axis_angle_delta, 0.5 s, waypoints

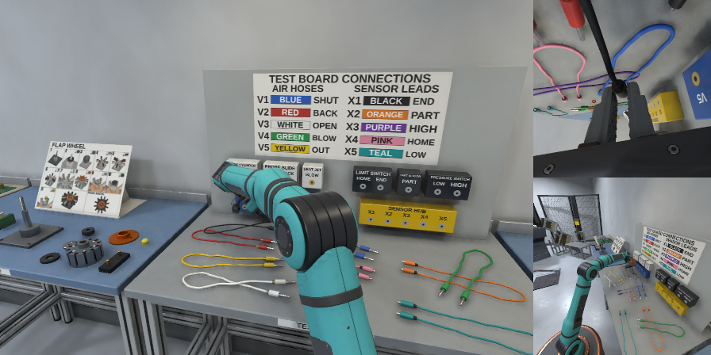R 796 264 81, 2 -76 -65, 100 3 0, 12. Base. Camera -167 163 563, 93 14 -33, 14 -99 -1

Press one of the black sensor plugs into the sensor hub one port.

position: -1.3 -14.3 1.6; rotation: -0.01 0.00 1.00 36.0; gripper: 0.0
base: 0.0 0.0 0.0
